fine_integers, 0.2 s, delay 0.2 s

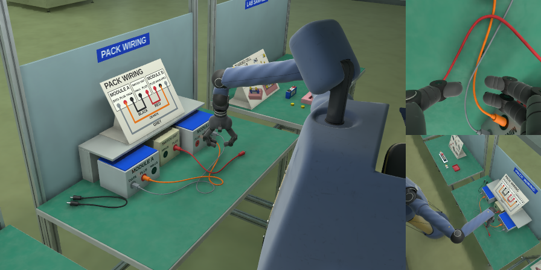R 656 -782 90, 3 -10 -99, 95 31 0, 34, tips 0 -29 159, 15 27 160, -15 27 160. Base. Camera -50 917 1124, 38 -80 -47, -90 -43 1
65632,-78173,8972,17875,24759,-1024,3382,0,-2911,15902,1517,2716,16013,-1517,2727,16009,0,0,0

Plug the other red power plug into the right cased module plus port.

59293,-85162,5681,22987,20129,-1477,3364,0,-2875,15923,1517,2740,16025,-1517,2773,16010,-2,1,0
